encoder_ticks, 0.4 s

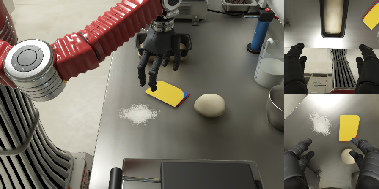R joints 87 22 -67 68 -104 107 167, 626 -162 144, 1 0 -100, 57 82 0, 95, tips 18 -56 147, 18 56 147, -18 55 147, -18 -55 147. L joints 95 29 -69 87 -89 112 -32, 542 146 221, 0 0 -100, 0 -100 0, 126, tips 18 74 147, 18 -74 147, -18 -74 147, -18 74 147. Torso joints 447. Camera 592 -804 637, -2 75 -67, 100 2 0
3038,2301,1290,2817,865,3265,3947,95,18,-56,147,18,56,147,-18,55,147,-18,-55,147,3126,2377,1263,3036,1030,3321,1688,126,18,74,147,18,-74,147,-18,-74,147,-18,74,147,447

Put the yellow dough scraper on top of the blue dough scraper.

3052,2328,1281,2836,889,3272,3945,96,18,-56,147,18,56,147,-18,56,147,-18,-55,147,3126,2377,1262,3036,1029,3321,1688,126,18,74,147,18,-74,147,-18,-74,147,-18,74,147,447
